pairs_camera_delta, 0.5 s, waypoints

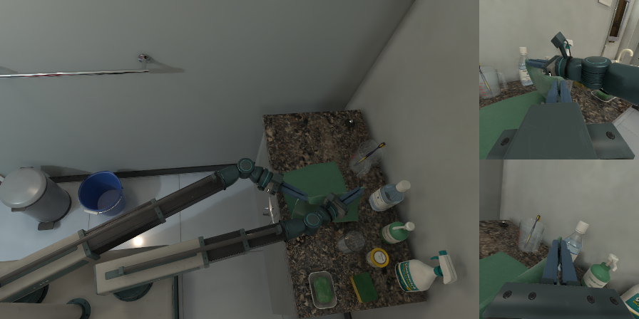R 443 119 1129, 83 -43 35, 56 60 -57, 4. L 233 136 1101, 90 43 -7, -40 73 -55, 4. Camera 2075, 7 -44 -90

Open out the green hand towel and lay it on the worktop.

R: position x=-19 y=-42 z=+105 rotation rx=-22.8 ry=-8.0 rz=+3.3 grip=-4 | L: position x=-17 y=-31 z=+99 rotation rx=-10.6 ry=-30.2 rz=-9.2 grip=-4
